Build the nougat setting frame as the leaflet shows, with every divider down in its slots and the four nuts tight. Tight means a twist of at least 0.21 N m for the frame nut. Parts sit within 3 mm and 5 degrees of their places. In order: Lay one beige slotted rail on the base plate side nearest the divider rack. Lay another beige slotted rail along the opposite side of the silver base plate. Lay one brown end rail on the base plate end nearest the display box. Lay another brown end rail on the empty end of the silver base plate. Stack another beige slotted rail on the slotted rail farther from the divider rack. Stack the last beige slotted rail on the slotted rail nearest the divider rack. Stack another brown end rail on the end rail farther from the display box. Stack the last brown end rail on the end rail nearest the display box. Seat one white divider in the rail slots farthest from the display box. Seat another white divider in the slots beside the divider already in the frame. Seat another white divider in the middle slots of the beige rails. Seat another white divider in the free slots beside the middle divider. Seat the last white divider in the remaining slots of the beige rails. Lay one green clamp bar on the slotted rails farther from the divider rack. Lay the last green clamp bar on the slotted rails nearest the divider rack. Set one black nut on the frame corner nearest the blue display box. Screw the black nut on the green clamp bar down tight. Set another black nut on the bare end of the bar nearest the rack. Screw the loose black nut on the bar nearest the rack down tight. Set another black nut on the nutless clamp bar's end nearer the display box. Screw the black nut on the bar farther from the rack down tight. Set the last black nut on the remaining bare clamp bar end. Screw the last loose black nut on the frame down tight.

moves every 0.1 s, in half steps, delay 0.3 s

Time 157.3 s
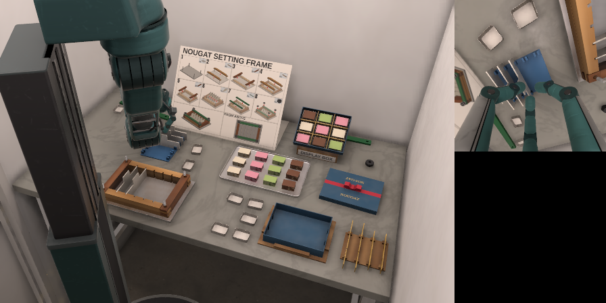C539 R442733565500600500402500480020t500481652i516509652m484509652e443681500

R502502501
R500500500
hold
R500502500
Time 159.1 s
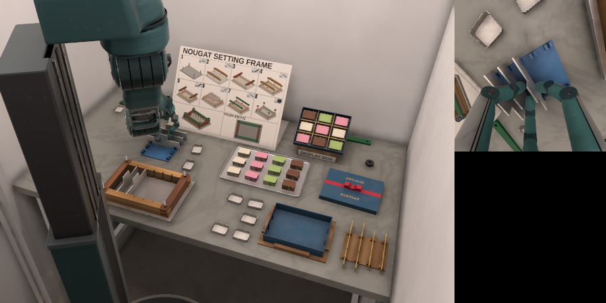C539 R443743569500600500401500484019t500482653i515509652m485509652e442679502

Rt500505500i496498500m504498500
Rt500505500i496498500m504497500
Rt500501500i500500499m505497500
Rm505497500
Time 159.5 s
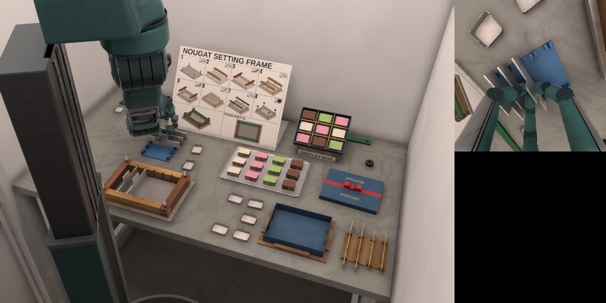C539 R443743569500600500401500484007t500489653i511506653m490506653e442679502

R500494500t500503499i497498499m502499499
R500484500t500506497i492495497m505497496
R500468500t500508496i489494495m508495494
R501452498
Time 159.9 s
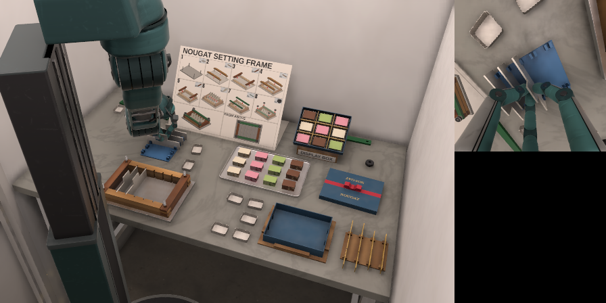C539 R443743569500600500401500484004t500490653i512507653m493504653e442679502

R500444500
R500444500
R499450502
R498462499
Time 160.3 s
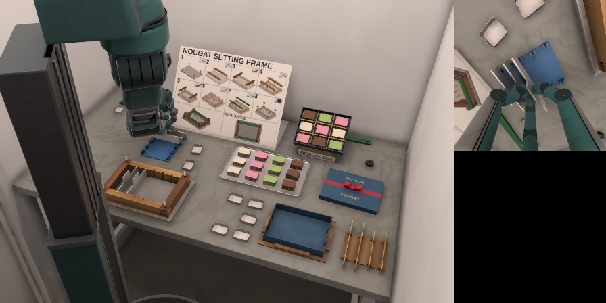C539 R443734569500600500401500484001t500492652i510506653m493504652e442680502

R500476500
R500490500
hold
hold
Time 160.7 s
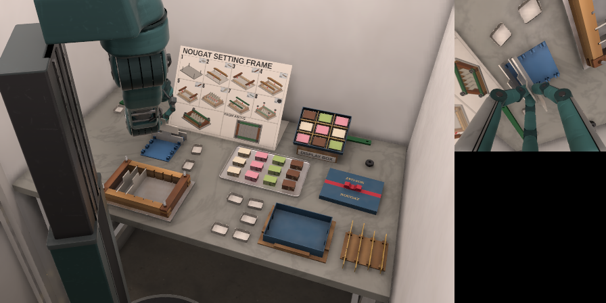C539 R443725569500600500401500484001t500492652i510506653m493504652e442679503

B500500496
B500500487
B500500479
B500500481
hold
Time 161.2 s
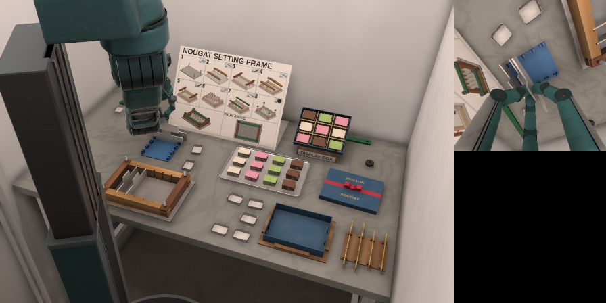C539 R444725569500600500401500484001t500492652i510506653m493504652e443679503

hold
hold
R495500486500498500500 B500500500
R492500469500492500500
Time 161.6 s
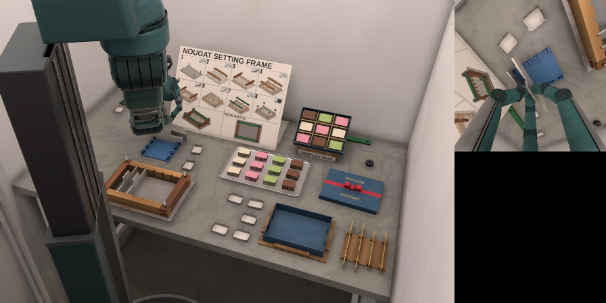C539 R449725568500600500401500489001t500492652i510506653m493504652e445679503

R489500449500474500500
R485498436501456498500
R482498429501444498500
R482500429500436500500
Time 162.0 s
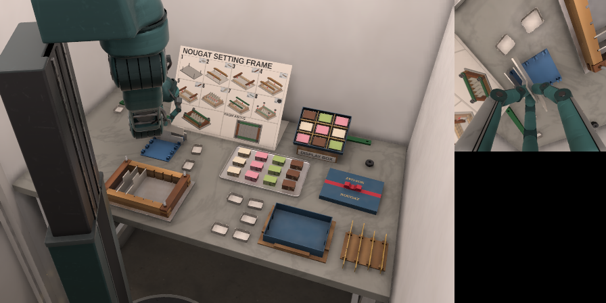C539 R447725564500600500401500484001t500492652i510506653m493504652e445683496

R482500431498434499500
R482500431499434498500
R482502431499432498500
R482502429498432499500
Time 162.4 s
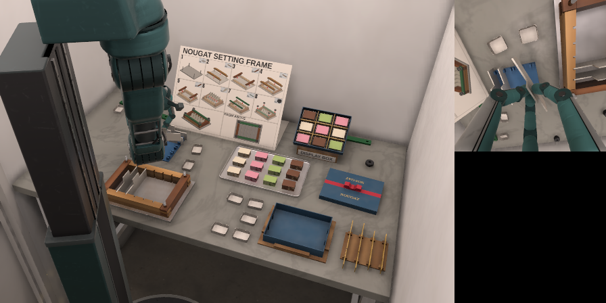C539 R444725549501600500417501444001t500492652i510506653m493504652e447692478

R483500427498434499500
R481502426498436499500
R482504429498438499500
R485506436498442499500
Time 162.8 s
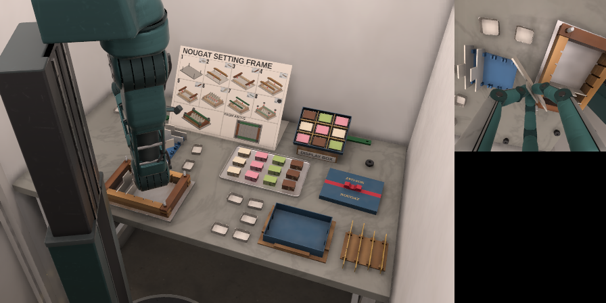C539 R440725534503600500455502411001t500492652i510506653m493504652e453696460

R487508442498450499500
R487510449498460499500
R489514456498474501500
R492520462499486502500
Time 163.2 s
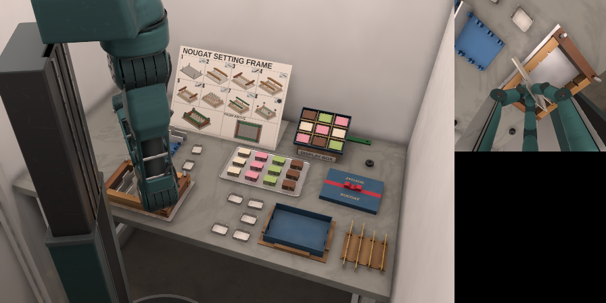C539 R436726519504600501498501400001t500492652i510506653m493504652e459695445

R492524475
R495524488
R499516496
hold
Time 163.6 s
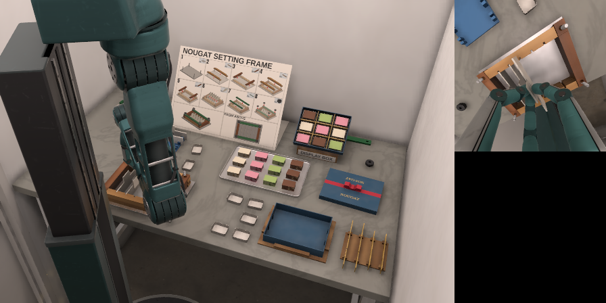C539 R434729510504600501516500401001t500492652i510506653m493504652e464694437

hold
hold
R499502502
R501504502498500499500
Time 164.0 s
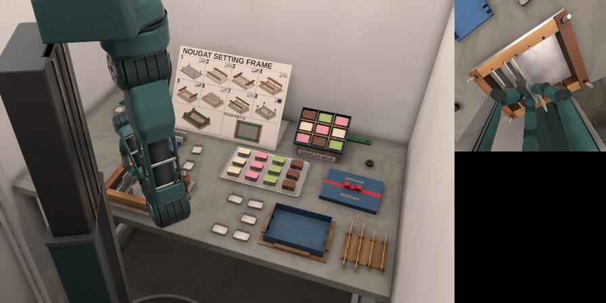C539 R434732509503600501516500401001t500492652i510506653m493504652e465694436

R501504502
R500506500
R500508500501500498500
R502510501
R500512500
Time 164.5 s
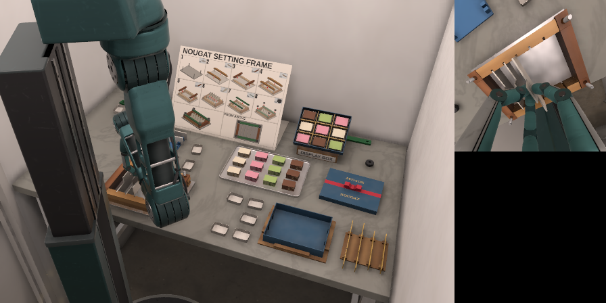C539 R434733509503600500516500401001t500492652i510506653m493504652e464694436

R500514500
hold
hold
hold
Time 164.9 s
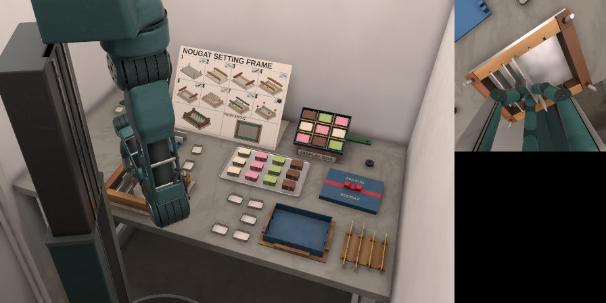C539 R434735509504600500516500401001t500492652i510506653m493504652e465694435

R500510500
R500520500
R501524498
R501522498
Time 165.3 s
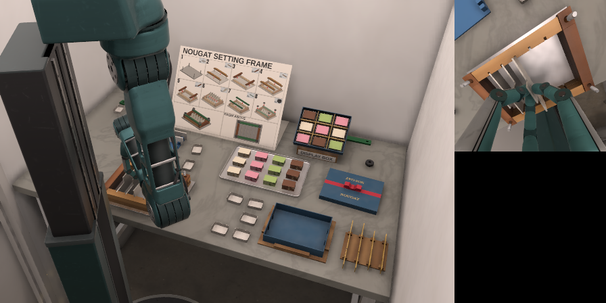C539 R434736509504600500516500401001t500492652i510506653m493504652e465694435

R501516498502502501500
R500512500
hold
hold
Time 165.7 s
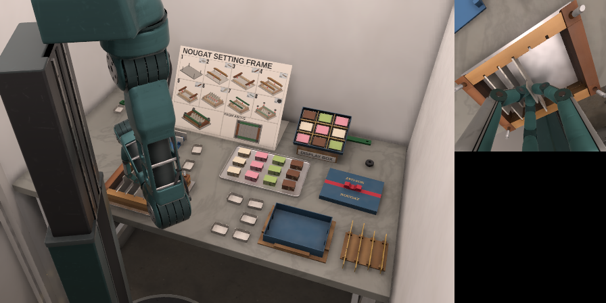C539 R434741509504600500515500401001t500492652i510506653m493504652e466693434

hold
hold
Rt500502498i494497496m503498497
Rt500495500i501501499m496502499
Rt500490501i505503500m491505501
